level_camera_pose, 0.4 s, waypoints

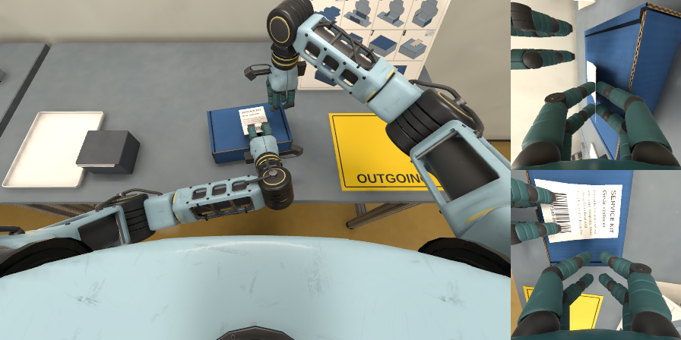R 64 474 417, 0 100 0, -18 0 98, 8, tips 19 -12 131, 19 12 131, -19 12 131, -19 -11 131. L 5 502 338, -17 42 89, 8 91 -41, 0, tips 19 6 131, 19 -7 131, -19 -7 131, -19 7 130. Base. Head 0 66. Camera 1419, 0 91 40, 100 0 0
R516619354500600500482500598008t500500500i500500500m500500500r500500500 L501626335483542589508591459000t500500500i500500500m500500500r500500500 B500500500 E500500

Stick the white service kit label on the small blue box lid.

R501622351500600500482500598008 Lt500496498i500506498m500505498r500496498
